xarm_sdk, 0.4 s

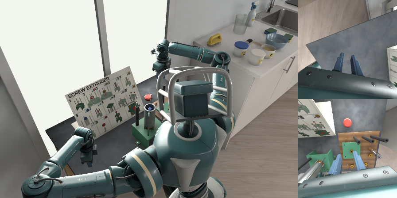R 485 -297 238, 0 0 -100, 17 -99 0, 36. L 352 271 84, 1 -1 -100, 84 -54 1, 22. Base. Camera -301 483 1090, 55 -49 -68, -65 -76 2
right.set_servo_cartesian([485.1, -296.9, 238.1, 179.9, -0.3, 9.7])
right.set_gripper_position(276)
left.set_servo_cartesian([352.0, 270.7, 84.1, 179.3, 0.0, 57.1])
left.set_gripper_position(168)
base.move(0.0, 0.0, 0.0)

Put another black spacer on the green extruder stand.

right.set_servo_cartesian([503.8, -348.1, 184.3, 179.8, -0.4, 0.4])
left.set_servo_cartesian([352.1, 270.6, 84.2, 179.3, 0.0, 57.1])
base.move(0.0, -0.1, 0.0)
